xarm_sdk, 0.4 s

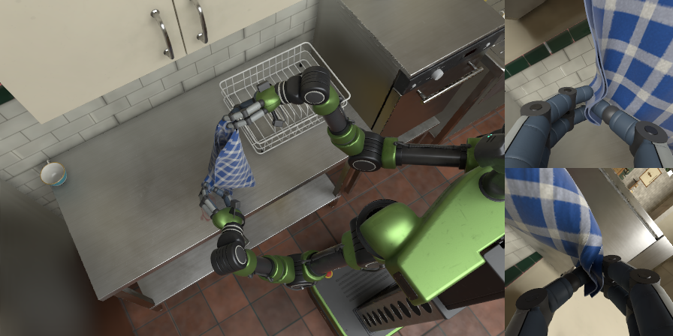R 526 386 1437, 3 100 -8, -79 7 62, 0, tips 0 -5 145, 12 5 147, -12 5 147. L 469 509 1233, 100 5 -6, 1 -85 -53, 0, tips 0 9 146, 12 -4 147, -12 -4 146. Camera 12 596 2360, 36 -19 -91, -51 -86 -3
right.set_servo_cartesian([525.8, 385.7, 1437.4, 97.7, 51.6, -175.5])
right.set_gripper_position(0)
right.move_thumb(0.0, -4.5, 145.4)
right.move_index(11.5, 5.2, 146.6)
right.move_middle(-11.5, 4.5, 147.4)
left.set_servo_cartesian([469.0, 509.0, 1233.4, -96.9, -57.8, -81.3])
left.set_gripper_position(0)
left.move_thumb(0.0, 8.9, 145.5)
left.move_index(11.5, -4.1, 147.2)
left.move_middle(-11.5, -4.0, 146.2)

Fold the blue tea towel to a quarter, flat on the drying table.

right.set_servo_cartesian([507.2, 374.5, 1425.2, 92.2, 38.6, -191.5])
right.move_thumb(0.0, 17.8, 132.9)
right.move_index(11.5, -11.6, 138.6)
right.move_middle(-11.5, -14.1, 137.7)
left.set_servo_cartesian([458.0, 542.3, 1258.7, -88.2, -44.3, -84.4])
left.move_thumb(0.0, -13.2, 133.6)
left.move_index(11.5, 14.4, 137.6)
left.move_middle(-11.5, 11.7, 138.5)
